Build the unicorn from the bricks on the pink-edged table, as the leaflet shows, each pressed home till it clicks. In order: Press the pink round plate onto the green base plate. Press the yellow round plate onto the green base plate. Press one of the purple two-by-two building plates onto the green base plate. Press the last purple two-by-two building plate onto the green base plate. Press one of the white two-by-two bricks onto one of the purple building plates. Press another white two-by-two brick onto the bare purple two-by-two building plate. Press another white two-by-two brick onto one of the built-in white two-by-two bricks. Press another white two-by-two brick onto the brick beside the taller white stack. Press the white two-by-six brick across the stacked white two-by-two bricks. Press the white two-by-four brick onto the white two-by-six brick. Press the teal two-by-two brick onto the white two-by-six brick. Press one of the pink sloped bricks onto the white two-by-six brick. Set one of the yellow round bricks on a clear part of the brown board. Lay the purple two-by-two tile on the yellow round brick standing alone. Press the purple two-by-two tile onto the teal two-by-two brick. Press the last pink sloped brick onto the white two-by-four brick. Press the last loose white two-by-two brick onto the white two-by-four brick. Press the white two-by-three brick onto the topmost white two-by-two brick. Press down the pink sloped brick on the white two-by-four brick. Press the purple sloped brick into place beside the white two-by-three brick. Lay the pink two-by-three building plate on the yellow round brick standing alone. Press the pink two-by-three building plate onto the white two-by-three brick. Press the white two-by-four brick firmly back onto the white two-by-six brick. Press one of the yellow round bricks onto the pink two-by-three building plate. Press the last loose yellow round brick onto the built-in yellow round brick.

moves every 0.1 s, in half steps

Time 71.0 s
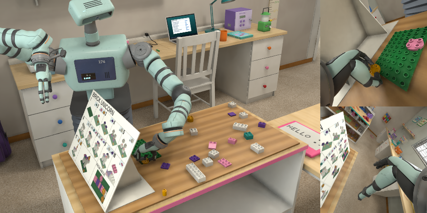C526 R393615516500600497514497401081t513490603i518589604m503589605e319570568 L477693518490598514599509510014t514479591i514442592m505464562e519649582

L500486503t500500499i500502499
L498482501t500498498i501506498m500500498
L498480501m500500497
L500480503i501504499
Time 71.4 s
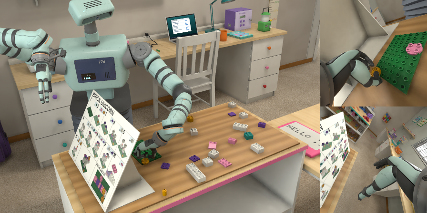C526 R393615516500600497514497401081t513490603i518589604m503589605e319570568 L477690518490599514599509510009t514477589i515446590m505464560e519648582

L500486503t500498500i500503500m500500497
Lt500498501i500500501m500500503
Lt500499501i500500501m500500503
Li500499501
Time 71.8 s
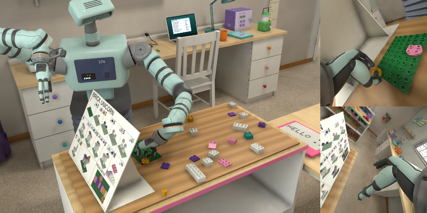C526 R393615516500600497514497401081t513490603i518589604m503589605e319570568 L477689518490598514599509510007t515475590i515447591m505464561e520648582

Lt500499500i500501500
Li500500501
L500494503
L500480503
L500466503500496500500t500503501i499497500
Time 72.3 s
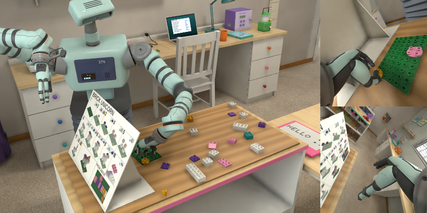C526 R393615516500600497514497401081t513490603i518589604m503589605e319570568 L477687518490599514599509511006t515474590i515447592m505464562e520647582

L500470506499478498500t499508501i498491500
L500480506496460498500t498513501i498486499
L501486507496450498500t498516503i498483503
L501490507497448497500t499515508i499483510
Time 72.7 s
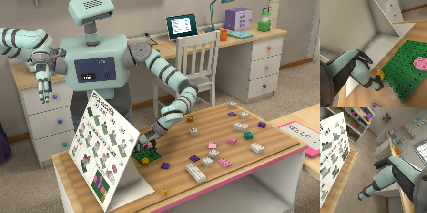C526 R393614516500600497514497401081t513490603i518589604m503589605e319570568 L477683518489599508591507540029t513489593i513431594m505464562e527647589

L500490506496448495500t500515512i500488512
L498492507498448494500t500510509
L498494510498448494500i500497503
L499492508498448494500
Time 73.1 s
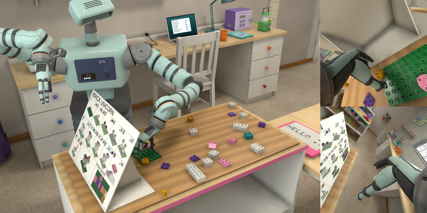C526 R393615516500600497514497401081t513490603i518589604m503589605e319570568 L477682519491600502568504573047t513501603i513420604m505464562e534645597

L498492510499448496500t500501500i500499500
L496494508499448496500
L498496510500448494500
L498498510500448494500e493512495
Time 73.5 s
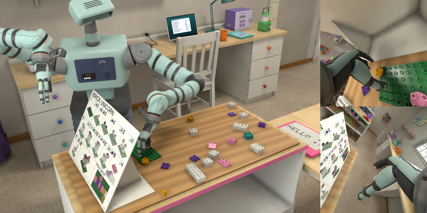C526 R393614516500600497514497401081t513490603i518589604m503589605e319570568 L477681521495600499535502594048t513502603i513420604m505464562e536644599

L498496510500446494500e485516489
L498496510502448496500
L496496508502454496500
L496498508502460496500
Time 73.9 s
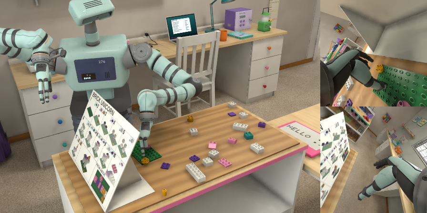C526 R393614516500600497514497401081t513490603i518589604m503589605e319570568 L477681522498600499502501600048t513502603i513420604m505464562e533647597

L500500506502472496500
L500502506500486497500
L500500506502494499500
hold
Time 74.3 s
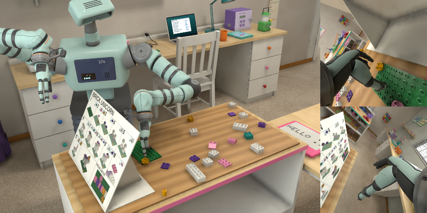C526 R393615516500600497514497401081t513490603i518589604m503589605e319570568 L477682523500600500488500599048t513502603i513420604m505464562e531648595

hold
hold
L498504501494500500500
L497512503492500499500
L498518504486500499500
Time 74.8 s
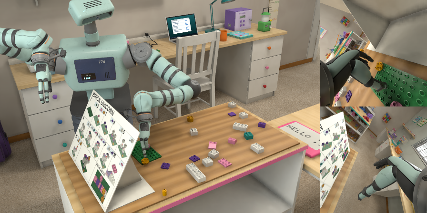C526 R393615516500600497514497401081t513490603i518589604m503589605e319570568 L477684523500600497488503599048t513502603i513420604m505464562e531649596

L498520504483498499500
L498516504486498499500
L498512504490500498500
L500510503
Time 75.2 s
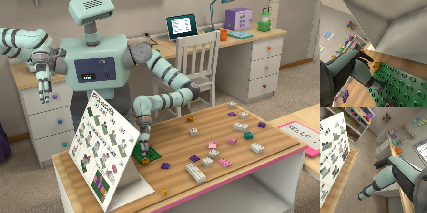C526 R393614516500600497514497401081t513490603i518589604m503589605e319570568 L476688523502599487487513598048t513502603i513420604m505464562e531653600

L500510503
L500508503
L500504503
L498504501503500500500
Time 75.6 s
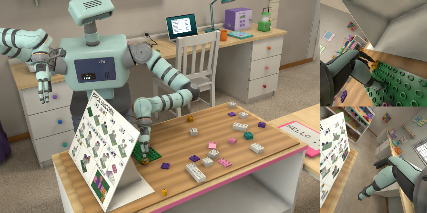C526 R393614516500600497514497401081t513490603i518589604m503589605e319570568 L477690524502599486487514598047t513501603i513420604m505464562e531654600

L500504500
L500504500504500502500
L500504500506500500500
L500504500
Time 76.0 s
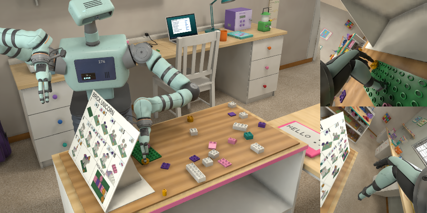C526 R393615516500600497514497401081t513490603i518589604m503589605e319570568 L476690523501600491487509599048t513502603i513419604m505464562e530654599

L501504502503500500500
hold
L500502503
hold
hold
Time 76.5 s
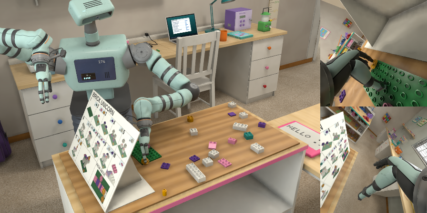C526 R393615516500600497514497401081t513490603i518589604m503589605e319570568 L477690523501600493487507599048t513502603i513419604m505464562e530653598

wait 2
L500500500494500500500
L500498500492502499500
L500498503492502499500
L500498503492500499500
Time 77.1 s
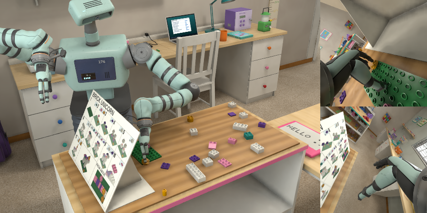C526 R393615516500600497514497401081t513490603i518589604m503589605e319570568 L477690523501599489488511599048t513502603i513419604m505464562e530654599

L500496503492500499500
L500494503492500499500
L501488502
L500480500502500499500
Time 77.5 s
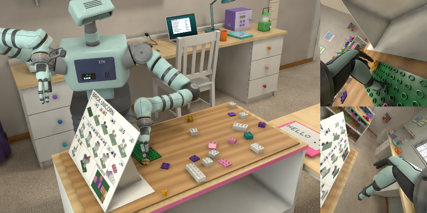C526 R393615516500600497514497401081t513490603i518589604m503589605e319570568 L477689523502599485488515598048t513502603i513419604m505464562e531654601

L499472498508500501500
L499470498514500501500
L498480501511500501500
L500490503
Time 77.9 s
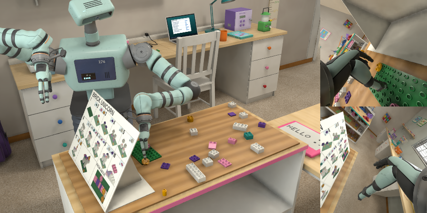C526 R393614516500600497514497401081t513490603i518589604m503589605e319570568 L476684523501600493488507599048t513502603i513419604m505464562e531651597

hold
hold
L498496501
hold
hold
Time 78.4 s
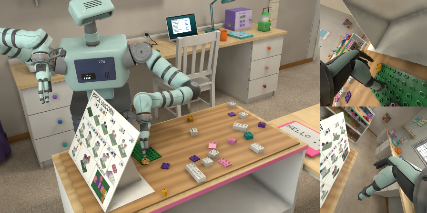C526 R393614516500600497514497401081t513490603i518589604m503589605e319570568 L476684523501600493488507599048t513502603i513419604m505464562e531651597

L496496511503500500500
L490496522510500502500
L483500533518500503500
L480504535523502502500
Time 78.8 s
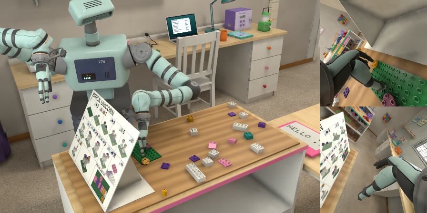C526 R393614516500600497514497401081t513490603i518589604m503589605e319570568 L474685529499600503488497599048t513502603i513419604m505464562e531650596

L487508524518502500500
L492512512511500501500
L497512505
L500510503
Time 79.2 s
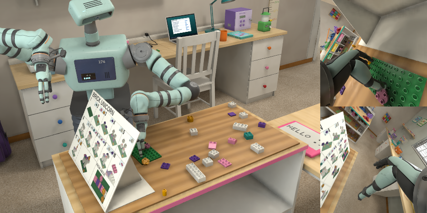C526 R393615516500600497514497401081t513490603i518589604m503589605e319570568 L472688531499600510489490599048t513502603i513419604m505464562e530651595

L503506500
L503500497
L505498493
L507498489
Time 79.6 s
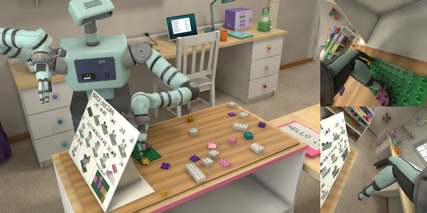C526 R393614516500600497514497401081t513490603i518589604m503589605e319570568 L473689530499600510489490599048t513502603i513419604m505464562e530651595

L510498487
L510498487
L511498488
L511498488
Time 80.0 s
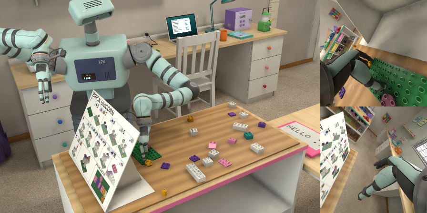C526 R393615516500600497514497401081t513490603i518589604m503589605e319570568 L476689526499599510489490599048t513502603i513419604m505464562e529650595

L509498489
L506500492
L503500495
L503498497
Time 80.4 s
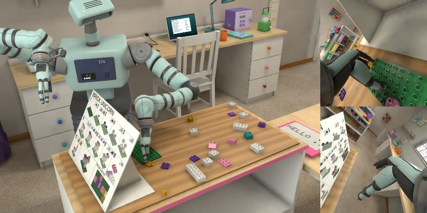C526 R393615516500600497514497401081t513490603i518589604m503589605e319570568 L477689524499599510489490599048t513502603i513419604m505464562e529650595

L503492500
L500484503
L498472504
L500466506
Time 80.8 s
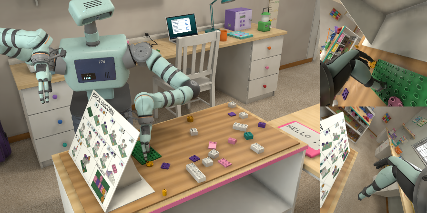C526 R393614516500600497514497401081t513490603i518589604m503589605e319570568 L477685525499600510489490599048t513502603i513419604m505464562e530649594

L498470504
L500476503
L500486503
L498494501
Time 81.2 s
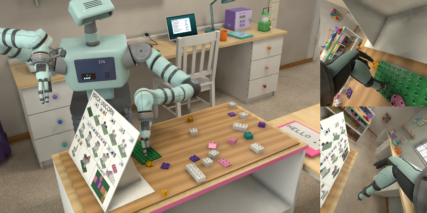C526 R393615516500600497514497401081t513490603i518589604m503589605e319570568 L477682525499600510489490599048t513502603i513419604m505464562e531646593

hold
hold
hold
L502496499500506500500t500496496i500506493
L503494495499516498500t500491490i500511487
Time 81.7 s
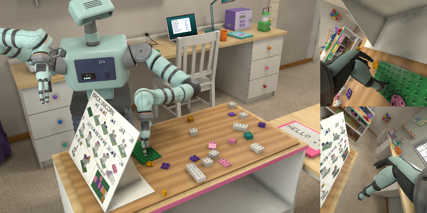C526 R393615516500600497514497401081t513490603i518589604m503589605e319570568 L477682525499600510490490599046t513501603i513422603m505464562e531646593

L505494491497528500500t500488488i500511488
L505494488496538501500t500489490i500509493
L504494486494544502500t500493495i500503498
L505494488493546501500i500503500
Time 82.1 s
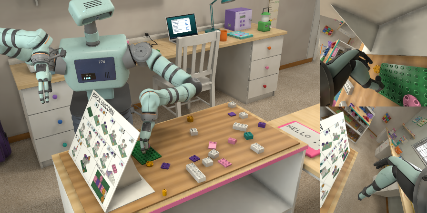C526 R393614516500600497514497401081t513490603i518589604m503589605e319570568 L478681521501600507517493598026t513488591i513434591m505464562e532646595

L505492488493546501500t500498500i500502500
L504494489494546502500t501494499i501506498m500500498
L507494489495548504500t500499500i500501500m500500501
L507494489495548504500m500500501
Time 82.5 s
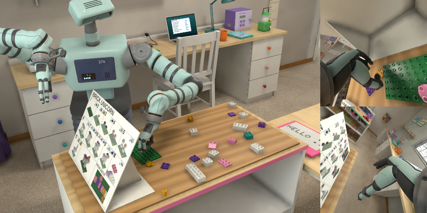C526 R393615516500600497514497401081t513490603i518589604m503589605e319570568 L480681518501600503551497586020t513483590i514438590m505464561e533645596

L505494488494546502500
L506496485494544502500t500501500
L506496485497540503500i500499500
L504498489497534503500
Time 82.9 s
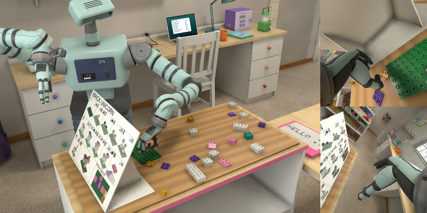C526 R393614516500600497514497401081t513490603i518589604m503589605e319570568 L481680515499600500574501567023t513485590i513436591m505464563e532645594

L504500492498522501500
L502504493500512500500
hold
hold
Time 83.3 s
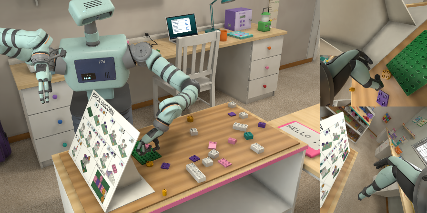C526 R393615516500600497514497401081t513490603i518589604m503589605e319570568 L482681513498600499583502555023t513485590i513436591m505464563e530646591

hold
L501514502499502498500
L503532503499506498500
L503548503500506500500
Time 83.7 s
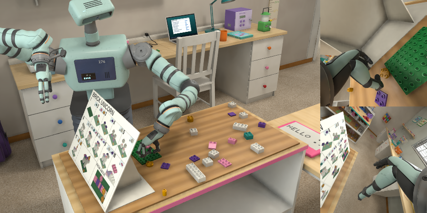C526 R393614516500600497514497401081t513490603i518589604m503589605e319570568 L482684513499600499584502554023t513485590i513436591m505464563e529648592

L501556502500506500500
L501544502
L500526503
hold
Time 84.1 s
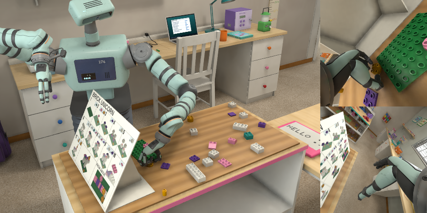C526 R393615516500600497514497401081t513490603i518589604m503589605e319570568 L482695513498600499586502551023t513485590i513436591m505464563e526653593

L498500501
hold
Lt501495500i501506500
Lt501489500i501511500
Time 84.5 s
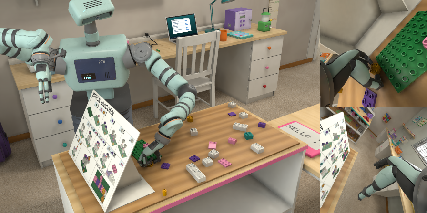C526 R393615516500600497514497401081t513490603i518589604m503589605e319570568 L482696513499600499586502551019t513483590i514439592m505464563e526653593

L500496503t500498500i500502499m500500499
Lt500497499i500502499m500500498
Lt500501500i500504500m499500500
Lt501498500i501504500m500500501
